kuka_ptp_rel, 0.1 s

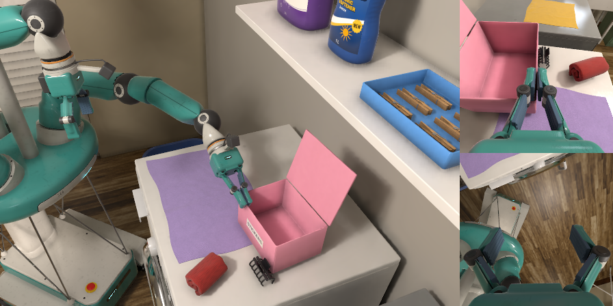R joints -29 23 64 -24 97 -2, 484 -122 1154, 13 -5 -99, 46 -88 10, 96. L joints -10 73 28 34 30 119, 835 -20 966, 71 -58 -40, -63 -78 1, 2. Torso joints 468. Camera 1069 -619 1665, -31 69 -65, 91 41 0

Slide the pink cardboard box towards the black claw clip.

R: PTP_REL {A1 0.47, A2 0.18, A3 1.11, A4 -0.95, A5 -2.35, A6 -3.67}
L: PTP_REL {A1 0.00, A2 0.04, A3 -0.07, A4 -0.04, A5 0.03, A6 0.04}
L: GRIP(0.1)
